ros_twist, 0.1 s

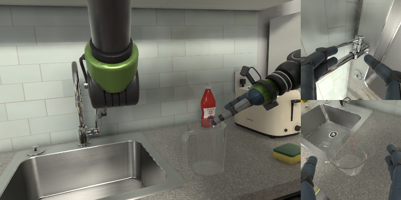R 393 -129 181, 65 50 -57, 61 -79 0, 126, tips 0 -75 146, 12 74 147, -12 74 147. L 764 196 166, 67 18 -72, -73 0 -68, 49, tips 0 34 145, 12 -33 147, -12 -33 147. Camera -119 259 344, 94 -30 -18, -32 -95 -6

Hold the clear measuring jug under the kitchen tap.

right_twist: {linear: {x: 0.001, y: 0.005, z: -0.121}, angular: {x: 0.30, y: -0.29, z: 0.24}}
right_gripper: {position: 0.126}
right_thumb: {thumb_x: 0.000, thumb_y: 0.000, thumb_z: 0.000}
right_index: {index_x: 0.000, index_y: 0.000, index_z: 0.000}
right_middle: {middle_x: 0.000, middle_y: 0.000, middle_z: 0.000}
left_twist: {linear: {x: 0.000, y: 0.000, z: 0.000}, angular: {x: 0.00, y: 0.00, z: 0.00}}
left_gripper: {position: 0.050}
left_thumb: {thumb_x: 0.000, thumb_y: 0.000, thumb_z: 0.000}
left_index: {index_x: 0.000, index_y: 0.000, index_z: 0.000}
left_middle: {middle_x: 0.000, middle_y: 0.000, middle_z: 0.000}
